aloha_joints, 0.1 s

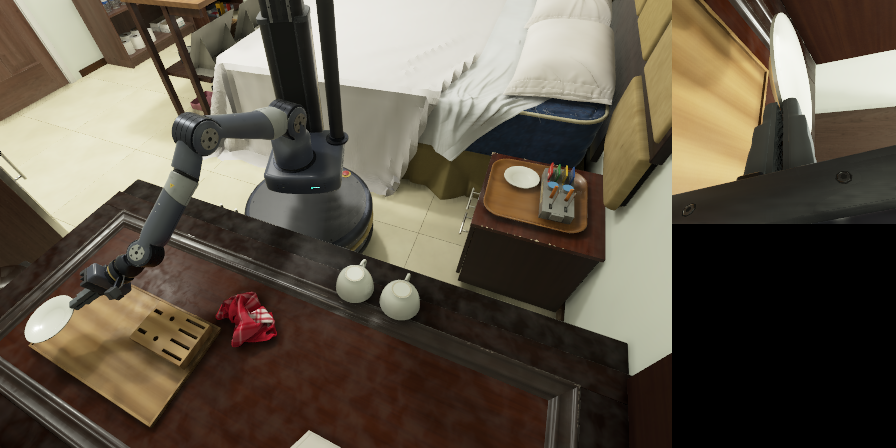R joints 28 71 49 -105 29 28, 710 -469 222, 50 -80 -33, 16 -28 95, 3. Torso joints 165. Base. Camera 1096 300 996, -65 -11 -75, -8 99 -8
[0.494, 1.234, 0.857, -1.833, 0.507, 0.491, 0.03, 0.165, 0.000, 0.000, 0.000]

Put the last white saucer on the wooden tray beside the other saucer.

[0.474, 1.195, 0.935, -1.904, 0.516, 0.560, 0.00, 0.165, 0.000, 0.000, 0.000]
